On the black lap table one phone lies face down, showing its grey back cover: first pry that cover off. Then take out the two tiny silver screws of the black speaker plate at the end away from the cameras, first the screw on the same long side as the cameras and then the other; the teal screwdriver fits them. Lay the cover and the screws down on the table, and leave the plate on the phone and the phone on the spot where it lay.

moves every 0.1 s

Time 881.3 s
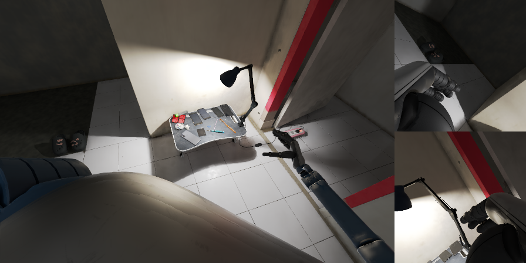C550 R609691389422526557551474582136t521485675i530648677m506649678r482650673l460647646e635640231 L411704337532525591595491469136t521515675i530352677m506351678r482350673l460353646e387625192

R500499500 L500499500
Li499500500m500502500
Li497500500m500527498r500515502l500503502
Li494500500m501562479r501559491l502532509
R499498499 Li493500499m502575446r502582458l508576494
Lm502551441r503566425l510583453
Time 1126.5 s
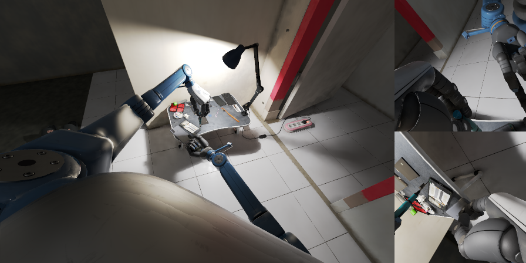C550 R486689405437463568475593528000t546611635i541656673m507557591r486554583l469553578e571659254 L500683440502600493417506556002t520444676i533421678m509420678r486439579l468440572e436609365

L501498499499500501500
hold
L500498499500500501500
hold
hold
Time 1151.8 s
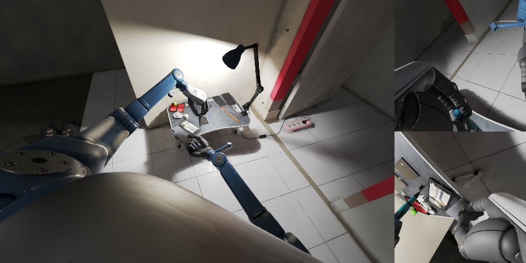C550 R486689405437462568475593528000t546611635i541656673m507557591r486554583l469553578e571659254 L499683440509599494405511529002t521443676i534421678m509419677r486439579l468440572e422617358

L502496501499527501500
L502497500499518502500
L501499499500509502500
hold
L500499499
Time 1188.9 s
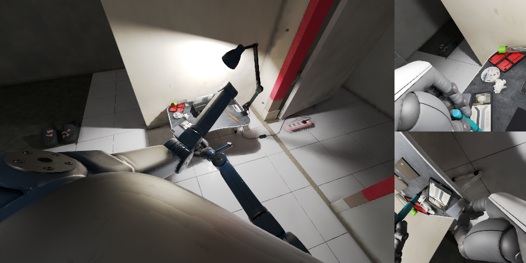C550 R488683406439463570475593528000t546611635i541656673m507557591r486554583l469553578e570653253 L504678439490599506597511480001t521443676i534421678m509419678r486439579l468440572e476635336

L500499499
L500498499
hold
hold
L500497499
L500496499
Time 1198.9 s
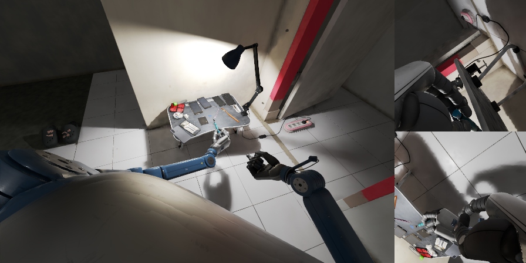C549 R569660364443497582498600503000t546611635i541656673m507557591r486554583l469553578e629647206 L538711434484504599401500484002t521443676i534421678m509419678r486439579l468440572e436654316

L499504499
hold
L500499500499500500500
Lt502489497i498508497m499506498
hold
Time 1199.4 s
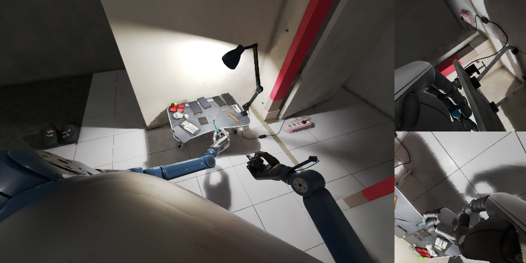C549 R570660364443497582498600503000t546611635i541656673m507557591r486554583l469553578e629647206 L538712434484504599401500484002t520443676i534421678m508420678r486439579l468440572e436654316

L500500500
L500502502
L500502502
L499501501
L499500500
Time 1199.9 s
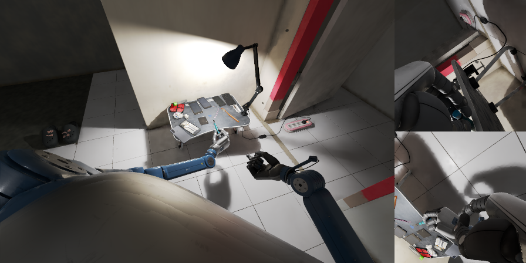C549 R570660364443497582498600503000t546611635i541656673m507557591r486554583l469553578e629647206 L538713435484504599401500484001t520443676i534421678m508420678r486439579l468440572e437654317

L500500500
L500500500
hold
hold
Lt501494499i499504499m500502499
Lt501500500i500501500m500501500
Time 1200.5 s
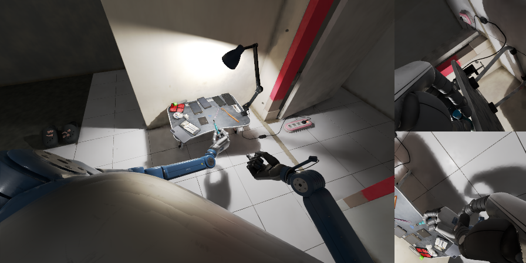C549 R570660364443497582498600503000t546611635i541656673m507557591r486554583l469553578e629647206 L538713435484504599401500484002t520444676i534421678m508420678r486439579l468440572e437654317

Lt500501500i500499500m500499500
hold
Lt500501500i500499500m500499500
Li500499500m500498500
Lt500505500i499495500m500494500r500500501l500500501
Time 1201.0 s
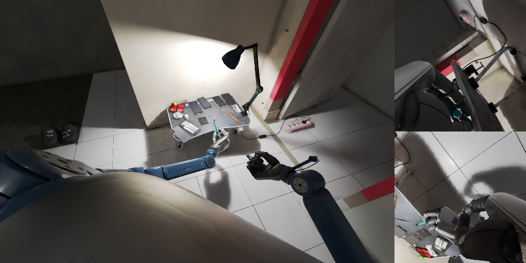C549 R570660364443497582498600503000t546611635i541656673m507557591r486554583l469553578e629647206 L538713435484504599401500484006t520446677i534419678m508418678r486439579l468440572e437654317

Lt500509500i500491499m501490500r500500504l500500504
Lt501510500i500490499m501490500r500504508l501503507
Li500495500m501496500r500502505l502505506
Li500499501m500501500r500504506l502503505
Lm500502500r500502505l501502504
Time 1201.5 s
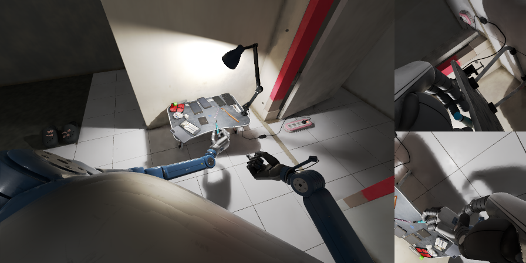C549 R570660364443497582498600503000t546611635i541656673m507557591r486554583l469553578e629647206 L538713435484504599401500484026t521456676i534409678m509409678r486442588l470445580e437654317

Li500501500l500500503
Lr500500503l500500502
Lr500499502l500499502
Lr500499502
hold
L500499497t500504500i500496500m500497500l501500500
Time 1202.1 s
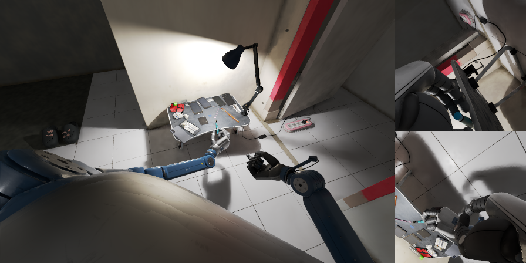C549 R570660364443497582498600503000t546611635i541656673m507557591r486554583l469553578e629647206 L538713435484504599401500484026t521457677i534410678m509409678r486443594l469444585e437654317

L501499493m500496500
L502499487
L503498481
L502495478497499499500t500501500
L503487478491499499500
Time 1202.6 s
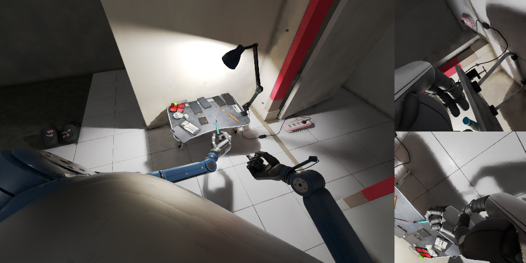C549 R570660364443497582498600503000t546611635i541656673m507557591r486554583l469553578e629647206 L539712426483508598401500483034t521461676i534406678m509406678r486443594l470444585e435656312

L503483483487499498500e488508477
L502481491486500497500e494507479
L500482498486500497500e495502491
L500481501487499497500
L500482502486499497500
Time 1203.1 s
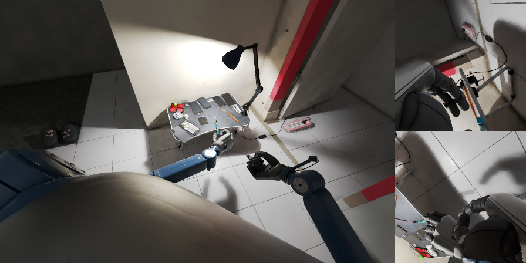C549 R570660364443497582498600503000t546611635i541656673m507557591r486554583l469553578e629647207 L540705423483534592402500482034t521461676i534406678m509406678r486443594l470444585e430657306

L500483503484500497500
L500483506483500498500
L499484508481500498500
L499485510480501497500
L498488513480501497500
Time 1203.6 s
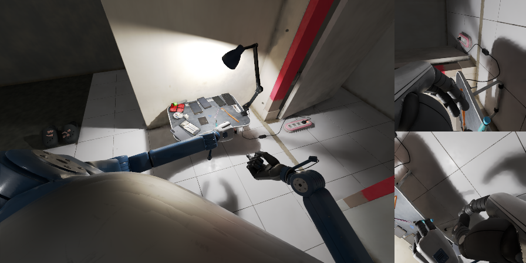C549 R570660364443497582498600503000t546611635i541656673m507557591r486554583l469553578e629647206 L540698426486562577402499483034t521461676i534406678m509406678r486443594l470444585e422646325

L498490516480501497500
L498492518480501497500
L497493520480502497500
L496494521479502497500
L496494522479501497500
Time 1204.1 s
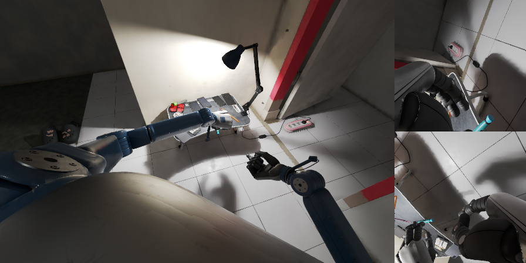C549 R570660364443497582498600503000t546611635i541656673m507557591r486554583l469553578e629647206 L539697434491586551401498486034t521461677i534406678m509406678r486443594l470444585e420629345

L497494522480501497500
L496495523480502498500
L496496523480502497500
L497496523481501497500
L496499523481501498500
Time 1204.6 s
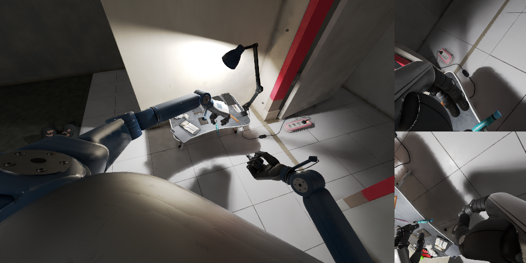C549 R569660364443497582498600503000t546611635i541656673m507557591r486554583l469553578e629647206 L538696443497598518401499490034t521461677i534406678m509406678r486443594l470444585e430617358

L498504521482501498500
L499508517485501498500
L500511508
L500509502499499500500
L499506499
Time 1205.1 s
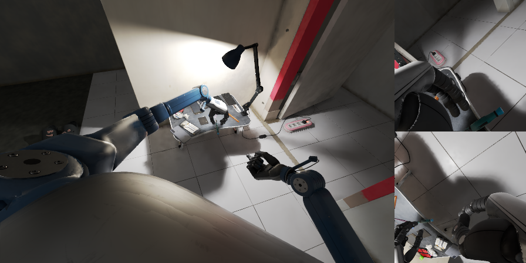C549 R569660364443497582498600503000t546611635i541656673m507557591r486554583l469553578e629647206 L537701448500600500400500491034t521461677i534406678m509406678r486443594l470444585e446614363

hold
hold
L498505499501502498500
L497511498501504495500
L498515498500503496500
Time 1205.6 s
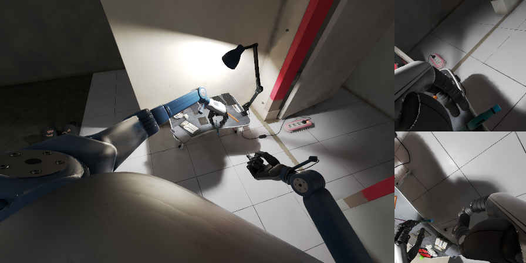C549 R569660364443497582498600503000t546611635i541656673m507557591r486554583l469553578e629647206 L536705448504600501400504495034t521461677i534406678m509406678r486443594l470444585e447616362

L500513499
L501509499
L499506500
L499503500
L500501500
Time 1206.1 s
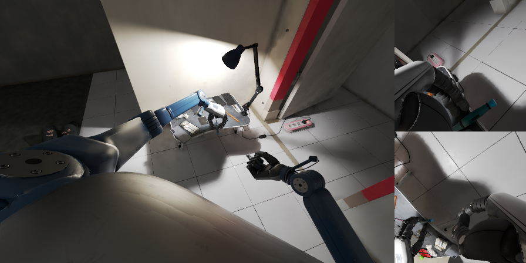C549 R569660364443497582498600503000t546611635i541656673m507557591r486554583l469553578e629647206 L537710448505600500400505495034t521461676i534406678m509406678r486443594l470444585e451617361

hold
hold
Lt500499500i500502500m500502500
Lt500495500i500505500m500505500
Li500505500
Lt500495500i500505500m500505500
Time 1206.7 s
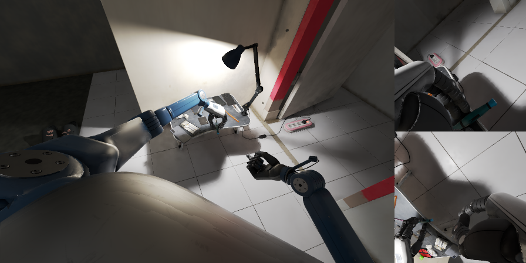C549 R569660364443497582498600503000t546611635i541656673m507557591r486554583l469553578e629647206 L537710448505600500400505495026t521457677i534411678m509410678r486443594l470444585e451617361

Lt500496500i500505500m500505500
Lt500496500i500505500m500505500
Lt500496500i500505500m500505500
Lt500495500i500505500m500505500
Lt500495500i500506500m500505500
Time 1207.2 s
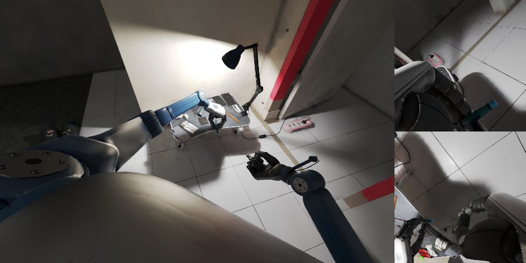C549 R569660364443497582498600503000t546611635i541656673m507557591r486554583l469553578e629647206 L537710448505600500400505495012t522452677i534419678m509419678r486443594l470444585e451617361

Lt500495500i500506500m500505500
Lt500500499i500500499m500505500
Lt500497499i499503499m500501499
Lt500493498i499504499m500501499r500500499l500500499
Lt501491498i499505499m500501499r500500496l500500496
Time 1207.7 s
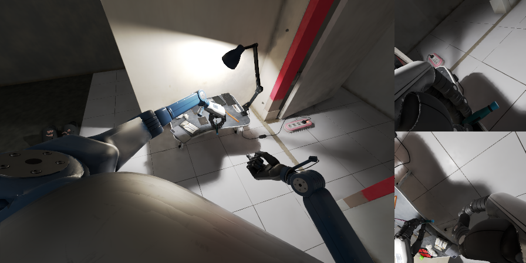C549 R569660364443497582498600503000t546611635i541656673m507557591r486554583l469553578e629647206 L537710448505600500400505495008t521451677i534421678m509421678r486443593l470444584e451617361

Lm500502499r500500496
Lr500500496l501499496
L500498500r500499496l501499497
L500496500
L500494502r499499497l500499498
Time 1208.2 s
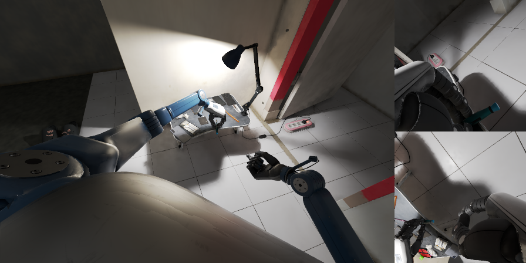C549 R569660364443497582498600503000t546611635i541656673m507557591r486554583l469553578e629647206 L537709448505600500400505495005t522448676i534422678m509422678r486442587l470443578e451617361

L500493504
L500495503t500495499m500503499
Lt500495499m500504498r500499498l500500499
Lt500495499i500503499l500500498
Lt500498500m500501500l501500499
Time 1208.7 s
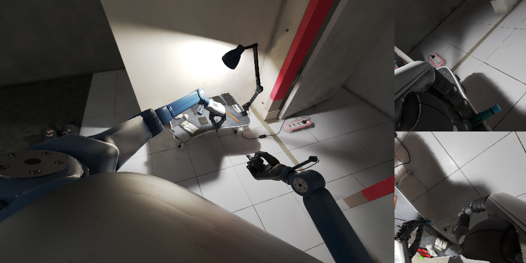C549 R569660364443497582498600503000t546611635i541656673m507557591r486554583l469553578e629647206 L537708449505600501400505495000t522443675i533426677m509424677r486441584l469442576e452616362

L499499499i500501500
Lr500500501l501500501
Lt500501500i500499501m500499500
L500497499t500507500i500492501m500494500r500501503l501502503
L500494499t500514501i501490500m500487501r500500505l501503505
L500490499t500514501i500484500m500486501r500500506l501502505
L499488499r500499505
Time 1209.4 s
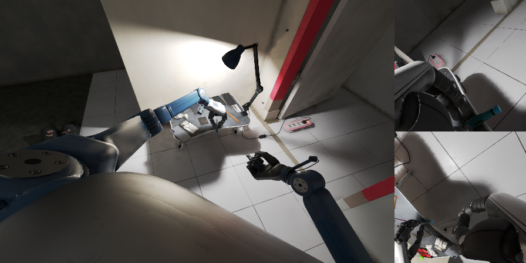C549 R569660364443497582498600503000t546611635i541656673m507557591r486554583l469553578e629647206 L537706449505600501400505495021t522456676i534414678m509411678r486442589l470445581e450616362

L499487499r500500503l500500502
L500489499r500501502l500500502
hold
Lr500501501l500499501
L500499500
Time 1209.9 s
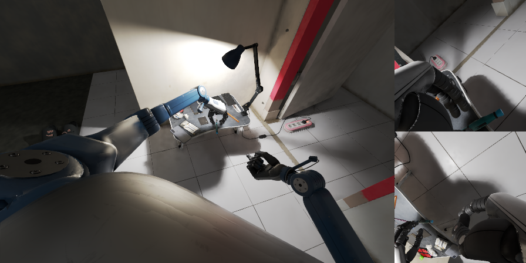C549 R569660364443497582498600503000t546611635i541656673m507557591r486554583l469553578e629647206 L537702449505600501400505495030t522459676i533408678m509408678r486443593l470445584e448615362

hold
hold
Lt499502501i500497501m500501499
Lt499513503i499484504m499511492
Lt499533503i496464503m498526467
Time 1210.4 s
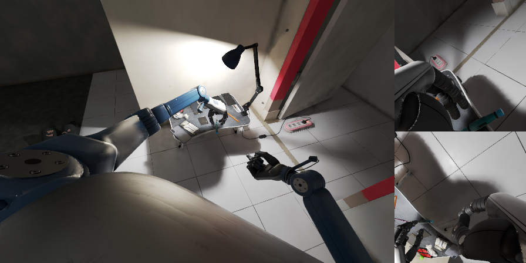C549 R569660364443497582498600503000t546611635i541656673m507557591r486554583l469553578e629647206 L537702449505600500400505495041t521468679i533395681m508417671r486443593l469444584e448615362

Lt501542500i492460499m499528446
Lt501540496i493465495m501514451
Li493480495m501501469
Lm501500485
Lm500501492
